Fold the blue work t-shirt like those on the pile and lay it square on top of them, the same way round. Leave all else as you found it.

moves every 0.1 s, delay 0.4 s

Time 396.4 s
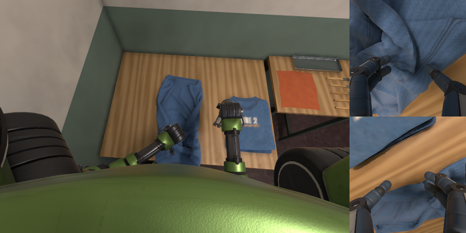C570 R561704320496600496459495409062t500460646i512539647m488539647e556649220 L493728295515597520408521468062t500540646i512461647m488461647e433650240

R493500498501499500500 L500489500502505501500
R494500498 L500489501502506501500
R493499498502500500500 L500489501502506501500
R493499498502500500500 L499489502501507502500
R493499498 L499488502501510503500
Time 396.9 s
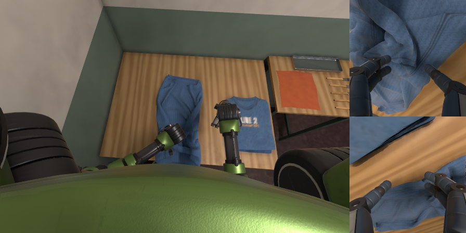C570 R558704320496600498460497409062t500460646i512539647m488539647e557649219 L492723295515597521405520476062t500540646i512461647m488461647e432650239

R492499498501499500500 L498487504502514504500
R492500498502499499500 L497487506502517504500
R492500498 L495486508503518505500
R491499498502500500500 L493485510503519506500
R492499498 L491485512503520506500
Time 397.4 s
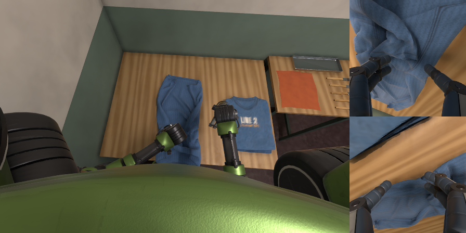C570 R555704320496600500460499408062t500460646i512539647m488539647e558648217 L492718297515597521402517490062t500540646i512461647m488461647e431650239

R492499498501499500500 L489486514503520506500
R492500498502499500500 L488487515502520506500
R492500499 L488488516502520506500
R492500498 L489489515503519506500
R492500498501500500500 L489491514503519505500
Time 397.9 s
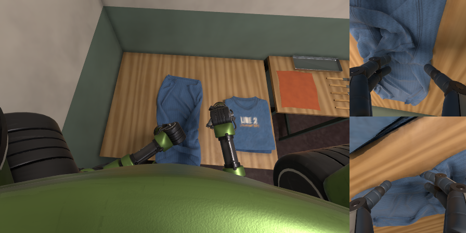C570 R551704319497600503461501408062t500460646i512539647m488539647e560648216 L489712302513597520403508521062t500540646i512461647m488461647e429649237

R492500498502500500500 L490493513502519505500
R492500498 L490495513501520505500
R493499498501499500500 L491495512501520505500
R492499498501499500500 L492496511500520505500
R493499498 L492497510500519504500
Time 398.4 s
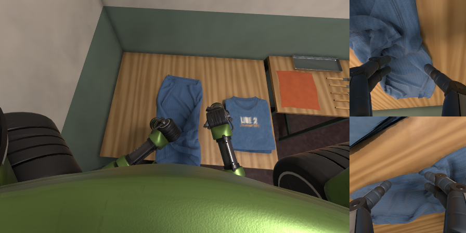C570 R547704319497600505461504408062t500460646i512539647m488539647e562648215 L484707309511598519413500550062t500540646i512461647m488461647e428648234

R493499498502500500500 L492497510500519504500
R494500499 L493497510500518504500
R494500499 L494497510500518504500
R494500499501499500500 L494497510500517504500
R494499499 L494498509500516503500
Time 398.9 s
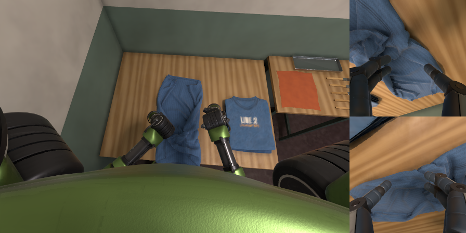C570 R544704318497600507462506408062t500460646i512539647m488539647e563648215 L480705314509598515433494574062t500540646i512461647m488461647e428648230

R494500498501500500500 L494499509500515503500
R495500498501500500500 L494499509500515503500
R495500498 L494499508500514503500
R496500499501500500500 L495499507499513503500
R496499499501500500500 L496499506499511503500
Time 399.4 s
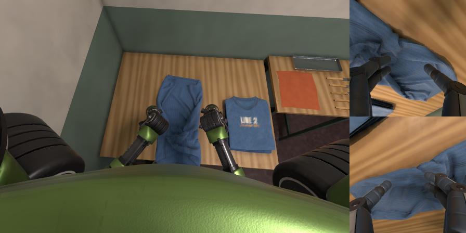C570 R541704318497600509463507408062t500460646i512539647m488539647e565648215 L477705319507599512456492590062t500540646i512461647m488461647e429647227

R496499499 L497499505500510502500
R498499499501499500500 L498499503
hold
hold
hold
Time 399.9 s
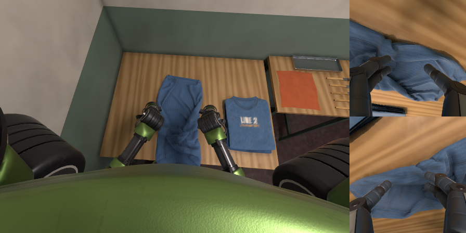C570 R539704317497599510463508408062t500460646i512539647m488539647e566647215 L475704322505599510475491597062t500540646i512461647m488461647e432648226

B497500500
B489500500
B477500500
B466499500
R499498494 B456499500
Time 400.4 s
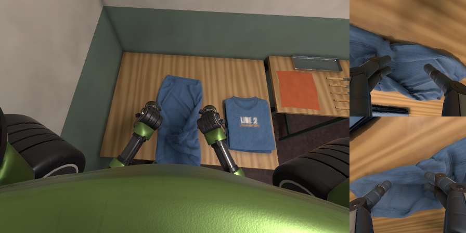C570 R539704317497599511463509407062t500460646i512539647m488539647e566647215 L475704323505599510477491597062t500540646i512461647m488461647e432648225

B447499500
B441499499
B437499499
B436499500
B437499500
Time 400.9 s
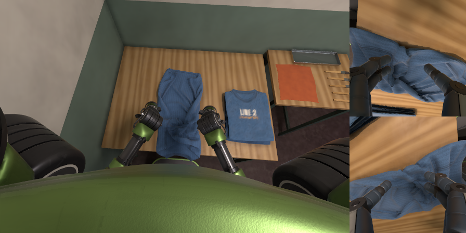C570 R539704316497599511463509407062t500460646i512539647m488539647e566647213 L474704322505599510477491597062t500540646i512461647m488461647e431647224

B441499500
B446499500
B454499500
B463499500
B474500500
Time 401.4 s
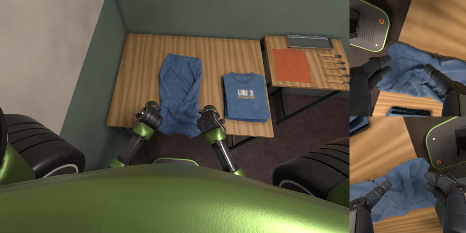C570 R539704318497599511463509407062t500460646i512539647m488539647e566647216 L475704323505599511477491597062t500540646i512461647m488461647e432648227

B485500500
hold
hold
hold
hold
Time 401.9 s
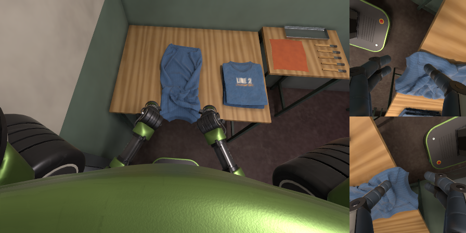C570 R539704319497599511463510407062t500460646i512539647m488539647e566647217 L475704324505599511477490597062t500540646i512461647m488461647e432648228

hold
hold
R499504498503500500500t500505500i500495500m500495500 L501505498503500500500t500495500i500505500m500505500
R499510499505500500500 L502511499505501500500
R498516498506499500500t500505500i500495500m500495500 L502516498506501499500t500495500i500505500m500505500
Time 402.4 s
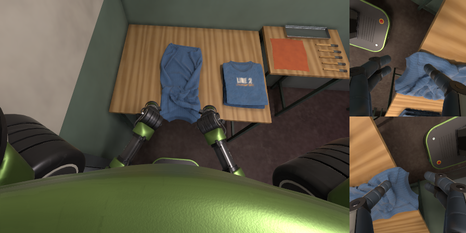C570 R539704317497599511463509407062t500460646i512539647m488539647e566647214 L474704322505599510477491597062t500540646i512461647m488461647e432648225

R498518497507499499500t500504499i500497499 L502518498507501499500t500494499i500505500m500505499
R497519497509499499500t500510498i500492499m500493499 L502520497509501499500t500499500i500502500m500502500
R498520497510499499500t500501500i500499500m500499500 L503520498510501499500
R498521497511499500500 L503521498511501499500
R498522498511499500500 L503522498511501499500
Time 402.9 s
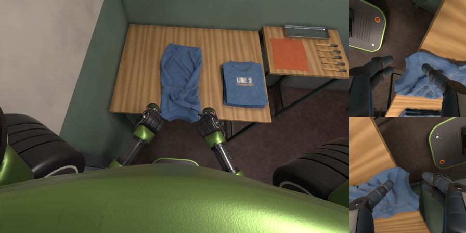C570 R539709317498598517464515408052t500465646i512534647m488534647e568646213 L475709322505598517478485596051t500534646i512466647m488467647e430647224

R498523499512498500500 L503523498512502499500
R497523500512498499500t500499500 L503523498512502499500
R497523500512499499500 L503523498511502499500
R497522501511499499500 L503522499511501500500
R497523502510499499500 L504522500511501500500
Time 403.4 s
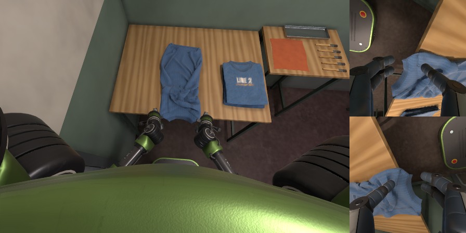C570 R538719317498594534466531411049t500467645i512533647m488533647e572645211 L477719322507594533479469593050t500534646i512467647m488467647e425646224

R497523503510499499500 L505522502511501500500
R497522505510499499500 L505522503510501499500
R497520506510499499500 L504520505510501499500
R498516506510500498500 L503516506510500500500
R498512506509499499500 L502512506509500500500
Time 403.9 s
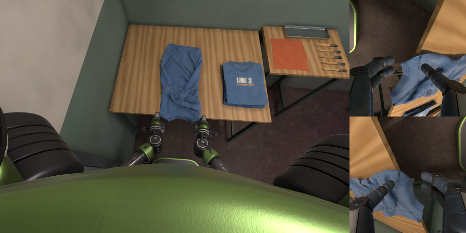C570 R536729318500587549468547417050t500466645i512533647m488533647e574646215 L478729323508587549481453586050t500534646i512467647m488467647e424646228

R499508507506499499500 L502507507
R500505508 L501504508
R500503509 L500503509
R500502510 L499503509
R500501510 L499502510
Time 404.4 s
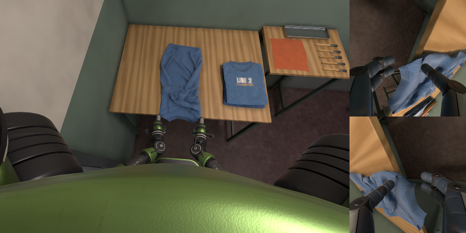C570 R536736321500579561470558425050t500466645i512533647m488533647e571648221 L480736326509579561482441579050t500534646i512467647m488467647e428648233

R500501510 L501501511
R500501510 L501501511
R501501510 L501501510
R502500509 L500500509
R501500508 L500499508501500500500
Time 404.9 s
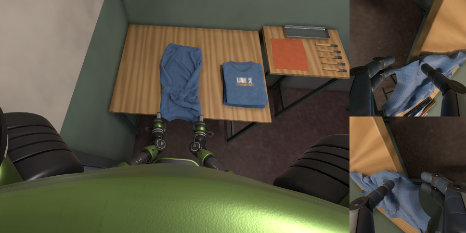C570 R536737326501579562471559425050t500466645i512533647m488533647e568649223 L480737330509579561482441579050t500534646i512467647m488467647e432649235

L500499505
hold
hold
hold
hold
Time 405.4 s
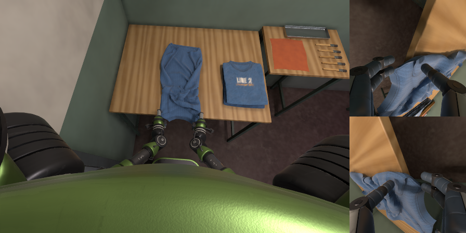C570 R536738330501579561470559425050t500466645i512533647m488533647e565650225 L480738335509579561482441578050t500534646i512467647m488467647e434650236

R501502500t500498500i500502500m500502500 L499502499t500502500i500498500m500498500
R502505500 L498504499
R502507500 L498506500i500498500
R502508499 L498506501
R502507499 L498506502
R502506499 L498506503
R501504501 L499504505
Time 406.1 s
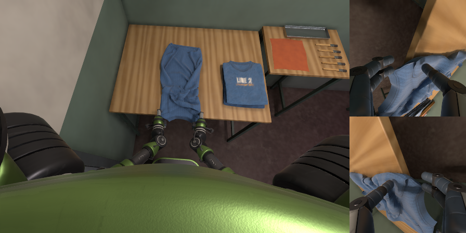C570 R536739330501579562471559425053t500464645i512534647m488534647e565650226 L479739335509578561482441578053t500536646i512466647m488466647e435650237

R501502504 L499502506
R501500509 L499500509
R501500512 L499500511
R501499512 L500500510
R501498510 L500499507
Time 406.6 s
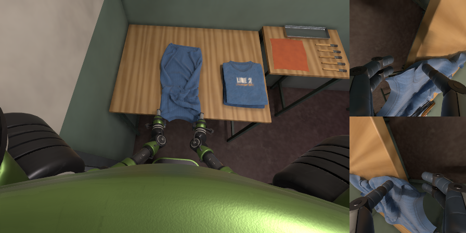C570 R537742331501579562470559425053t500464645i512534647m488534647e563650228 L479741337509578561482441578053t500536646i512466647m488466647e437651238

R500495506 L500496504
R500493503 L500493502
R500489501 L501490501
R500487500 L501489500
R500487500 L501488500
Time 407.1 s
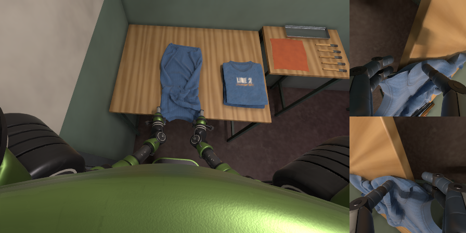C570 R538741336501579561470559425053t500464645i512534647m488534647e561651230 L479741340509579561482441578053t500536646i512466647m488466647e439651240

R500489499 L500489500
R500493499 L500492500
hold
hold
hold
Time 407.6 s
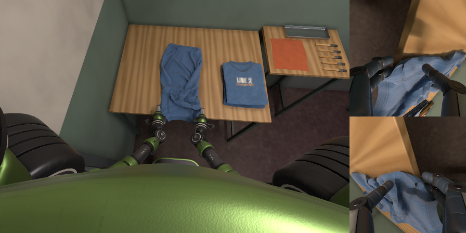C570 R538736336501579561470559425053t500464645i512534647m488535647e562650227 L479737341509579561482441578053t500536646i512466647m488466647e438650238

hold
R499499498t500505500i500495500m500495500 L500499498t500495500i500505500m500505500
R499498497t500512500i500488500m500488500 L501499496t500488500i500512500m500512500
R498497497t500512500i500488500m500488500 L502498495t500491500i500508500m500508500
R498497497t500507499i500494499m500495499 L503498496t500492498i500506499m500506499
Rt500502500i500497500m500498500 Lt500497500i500503500m500503500
Rt500506498i500495499m500495499 L501499499t500493498i500505499m500506499
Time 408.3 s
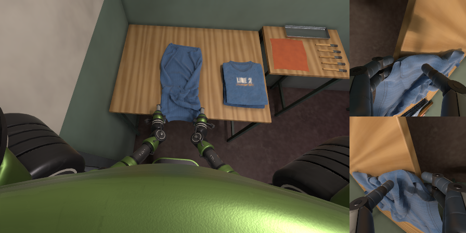C570 R537735336501579561470559425045t500469646i512530647m488530647e563650226 L479736341509579561482441578045t500531646i512470647m488470647e437650237

Rt500514495i500489497m500489497 Lt500486495i500511497m500512497
Rt500502500i500498500m500499500 Lt500498500i500502500m500502500
Rt500496502i500503501m500502501 Lt500504502m500498501
Rt500492503 Li500496502
Rt500498501i500500501m500500501 Lt500502502i500499501m500500501
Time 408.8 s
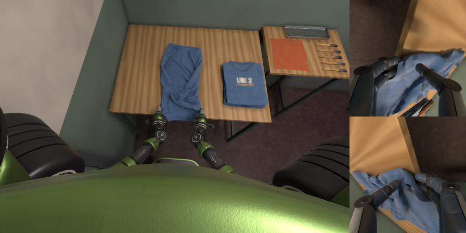C570 R537735335501579562470559425021t500481643i512519646m488520645e563650226 L480735340509578561482441578022t500519643i512479645m488480646e436650237

R499501498t500504500i500496500m500496500 L501500498t500496500i500504500m500505500
R499502497t500504500 L502502497t500495500i500505500
R498503496t500504500i500495500m500495500 L502503496t500494500i500505500m500506500
R498504496t500504500i500495500m500496500 L502504496t500495500i500504500m500505500
Rt500504500m500496500 L502503497t500495500i500505500m500505500
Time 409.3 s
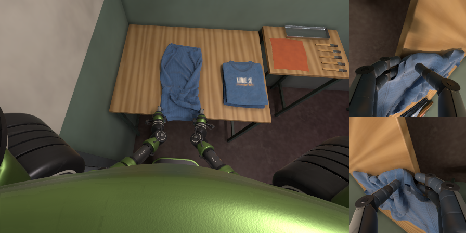C570 R537735335501579561470559425024t500479645i512520647m488520647e563650226 L480735340509578561482441578024t500521646i512480646m488480647e436650237

Rt500504500i500495500m500495500 Lt500495500i500505500m500505500
R500500499t500504500i500495500 Lt500495500i500505500m500505500
Rt500504500i500495500m500495500 Lt500495500i500505500m500505500
Rt500504500i500495500m500495500 Lt500495500i500505500m500506500
Rt500504500i500495500m500495500 Lt500495500i500505500m500506500
